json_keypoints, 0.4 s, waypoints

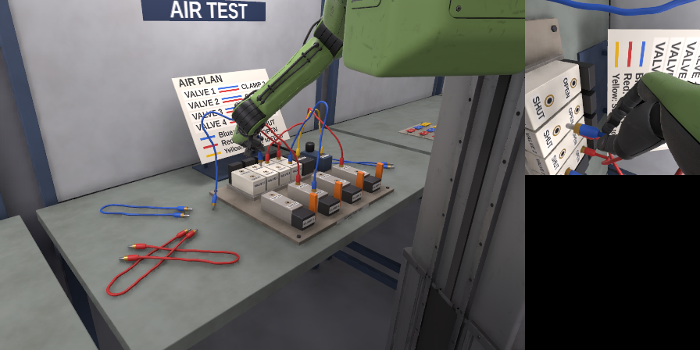R 147 -621 1015, -64 -51 -57, 67 -73 -11, 0, tips 20 38 125, 21 57 126, 6 33 91, -10 42 112. Base. Camera 304 396 1361, -15 -91 -39, -99 16 0
{"arm": {"points": [224.2, -559.8, 1082.9, 140.1, -613.6, 1015.6, 153.5, -628.3, 1013.5], "thumb": [19.6, 37.5, 125.1], "index": [21.2, 57.1, 126.1], "middle": [5.5, 33.3, 91.3], "ring": [-10.2, 42.4, 111.6]}, "base": [0.0, 0.0, 0.000]}

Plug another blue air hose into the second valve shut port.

{"arm": {"points": [211.8, -570.9, 1077.1, 125.6, -623.2, 1011.4, 139.1, -638.7, 1009.2], "thumb": [19.3, 40.3, 124.3], "index": [21.0, 53.6, 124.8], "middle": [5.6, 33.2, 91.3], "ring": [-10.2, 41.7, 111.0]}, "base": [-0.1, 0.0, -0.001]}
